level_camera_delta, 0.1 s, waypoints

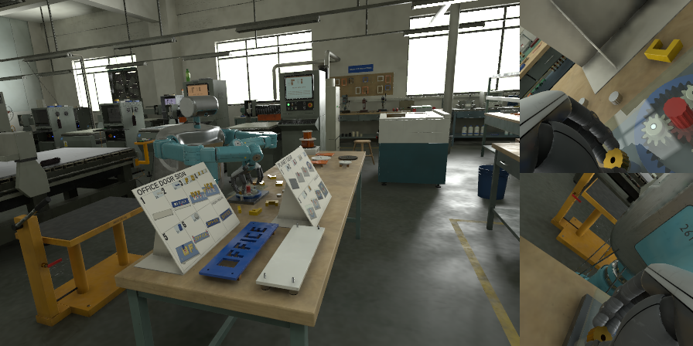R -125 451 1525, 3 100 3, -82 1 57, 16, tips 15 29 124, 21 59 125, 4 62 124. L -53 450 1683, 2 100 2, -94 2 34, 18, tips 15 -30 124, 21 -63 126, 4 -61 125. Base. Camera 518, -1 23 97, 100 6 0

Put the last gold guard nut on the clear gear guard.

R500502500500500500485t501515495i500493498m500496498 L500501500500500500485t502490497i499510497m500502499 B500500500
